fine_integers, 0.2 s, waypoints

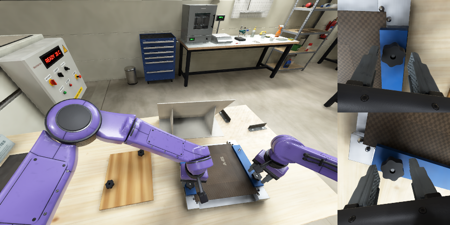R 345 -412 90, 0 0 -100, 85 52 0, 48. L 329 -108 90, 0 0 -100, 10 99 0, 48. Base. Camera 134 -6 670, 74 -4 -67, -6 -100 0
34507,-41205,8980,-15340,-27393,20,4768,32871,-10762,8985,1628,31347,25,4770,0,0,0

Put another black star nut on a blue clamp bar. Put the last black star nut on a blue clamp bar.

36176,-38421,12559,-13515,-28336,19,4768,33165,-7502,12473,-2068,31324,34,4770,-2,0,-4
